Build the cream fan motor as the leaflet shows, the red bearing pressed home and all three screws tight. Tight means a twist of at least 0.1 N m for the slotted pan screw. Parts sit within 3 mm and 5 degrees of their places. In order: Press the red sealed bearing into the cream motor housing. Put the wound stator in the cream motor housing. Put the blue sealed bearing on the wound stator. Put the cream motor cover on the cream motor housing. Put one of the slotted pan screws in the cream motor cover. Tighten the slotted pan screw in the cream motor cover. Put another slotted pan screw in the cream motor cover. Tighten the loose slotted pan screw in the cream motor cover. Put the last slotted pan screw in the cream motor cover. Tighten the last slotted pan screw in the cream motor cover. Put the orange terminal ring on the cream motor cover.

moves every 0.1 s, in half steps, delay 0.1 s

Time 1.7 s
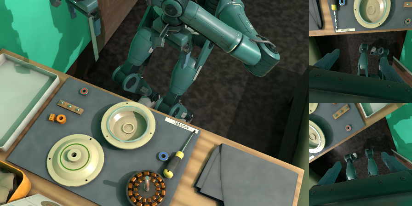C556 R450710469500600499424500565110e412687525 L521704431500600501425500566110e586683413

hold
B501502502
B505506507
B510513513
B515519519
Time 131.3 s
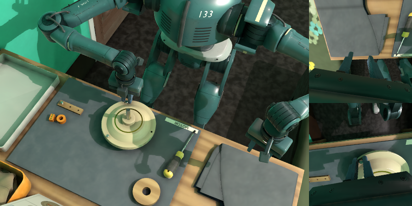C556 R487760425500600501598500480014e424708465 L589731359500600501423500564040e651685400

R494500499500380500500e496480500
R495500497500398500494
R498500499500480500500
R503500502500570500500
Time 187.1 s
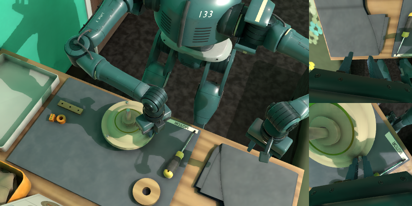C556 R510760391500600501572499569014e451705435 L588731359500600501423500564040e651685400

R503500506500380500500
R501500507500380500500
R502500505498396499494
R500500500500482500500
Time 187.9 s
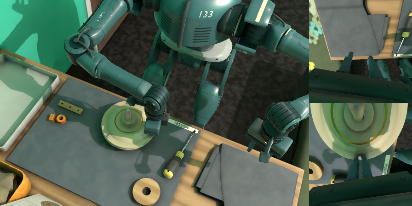C556 R511760392499600501530500595010e451703435 L589731359500600501423499564040e651685400

R496500495500610500500
R497500498500568500500
R498500499500526500500
hold
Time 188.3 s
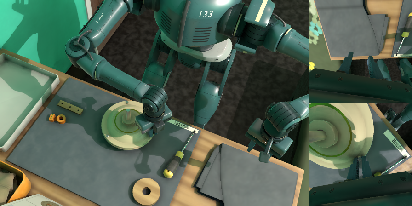C556 R510760391500600501586499550010e451706436 L589731359500600501423499564040e651685400

hold
R502500501500450500504
R503500504500400500500
R504500505500382500500
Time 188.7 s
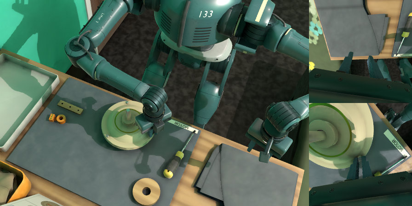C556 R510760391500600501579499561014e451706436 L589731359500600501423499564040e651685400

R503500506500380500500
R503500506500382500500
R500500504500398500494
R499500502500482500500
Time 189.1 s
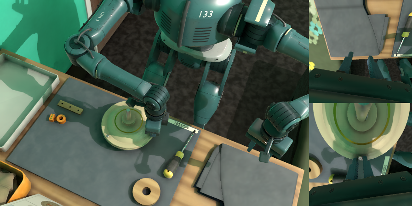C556 R511760393499600500493500600013e450703435 L589731359500600501423499564040e651685400

R499500497500568500500
R498502495500610500500
R497502494500620500497
R496502495500620500500
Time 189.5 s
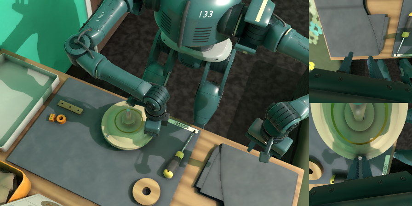C556 R511760392499600501529500596010e451704435 L589731359500600501423499564040e651685400

R496502495500604500504
R498502499500520500500
R503500504500432500500
R504498505500390500500
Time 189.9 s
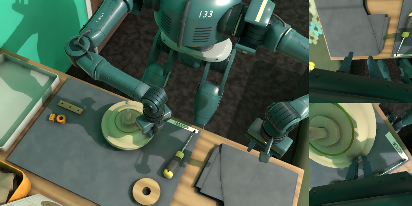C556 R510761391500600501572499569014e451705436 L588731359500600501423500564040e651685400

R504498505500380500500
R502500505500380500500
R500500504500398500494
R499500502500482500500
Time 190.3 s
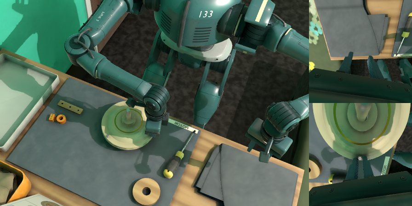C556 R511760392499600501502499600014e451703435 L589731359500600501423499564040e651685400

R500500496500570500500
R498500495500610500500
R498500495500618500497
R497500494500620500500
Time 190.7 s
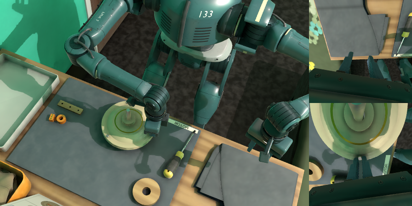C556 R511760392499600501530499595010e451704435 L589731359500600501423499564040e651685400

R496500495499602502504
R498500499499520502500
R503500502500432500500
R504500505500390500500
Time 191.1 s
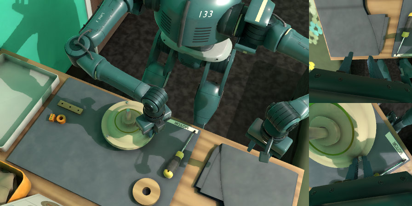C556 R510760391500600501578500563014e451705435 L589731359500600501423499564040e651685400

R503500506500380500500
R501500507501380498500
R500500504501398498494
R499500502500480500500
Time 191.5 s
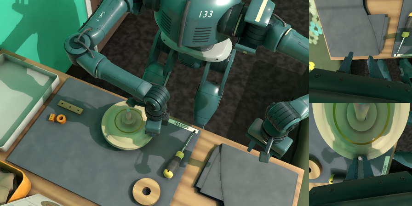C556 R511760392499600501503500600014e451703435 L589731359500600501423499564040e651685400

R500500496500570500500
R498500495500612500500
R498500495500620500500
R497500494499618502497e503520502
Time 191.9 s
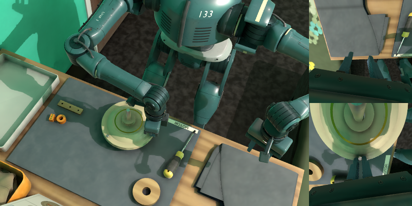C556 R511761392499600501530499595010e451703435 L589731359500600501423499564040e651685400

R496500495499604502504
R498500499500520500500
R502500501500432500500
R504500505500388500500
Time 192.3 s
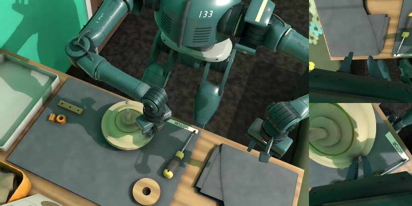C556 R510761391500600501578499562014e451706436 L589731359500600501423499564040e651685400

R503500506500380500500
R501500507501380498500
R500500504501396498494
R500500500500482500500
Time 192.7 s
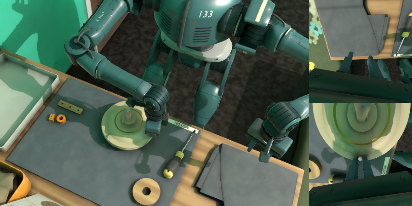C556 R511761393499600501493499600013e450703435 L589731359500600501423500564040e651685400

R500500496500568500500
R500500496500610500500
R498500495500620500497
R498500495499620502500
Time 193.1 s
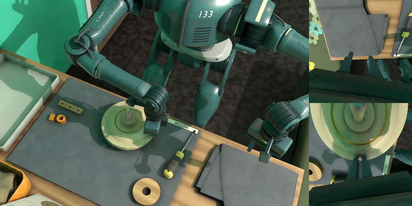C556 R511761392499600501530499595010e451704435 L589731359500600501423500564040e651685400

R497500496499602502504
R499500497500518500500
R502500501500430500500
R504500505498390499500
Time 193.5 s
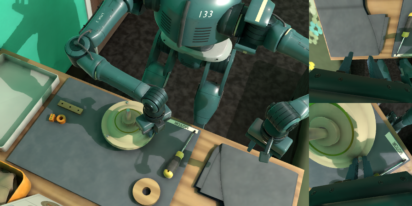C556 R510761391500600501578499563014e451706436 L589731359500600501423500564040e651685400

R503500506498380499500
R501500507500380500500
R500500504500398500494
R500500500500480500500
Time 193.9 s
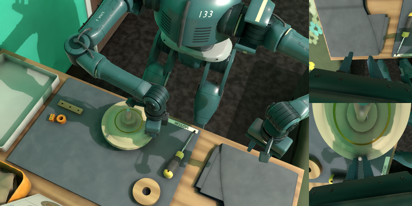C556 R511761393499600500503500600014e450703435 L589731359500600501423500564040e651685400

R499502497502568501500
R498502495502612501500
R498502495500620500500
R496500495498618499497
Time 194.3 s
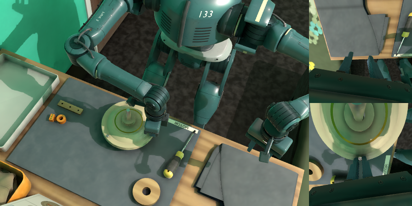C556 R511761392499600501530499595010e451704435 L589731359500600501423499564040e651685400

R496502495500602500504
R498502499500520500500
R503500504500430500500
R504500505500388500500
